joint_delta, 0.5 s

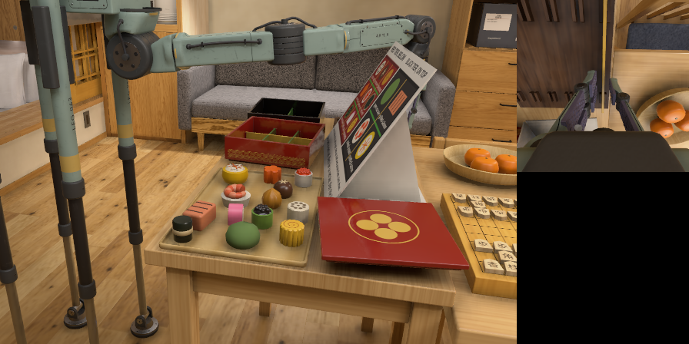R joints -2 96 -89 35 93 -95 -54, 891 231 801, 0 0 -100, 100 2 0, 21. Torso joints 560. Base. Camera 751 -1067 1133, -18 91 -37, 98 21 2

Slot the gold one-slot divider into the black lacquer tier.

R504494501509496506510499
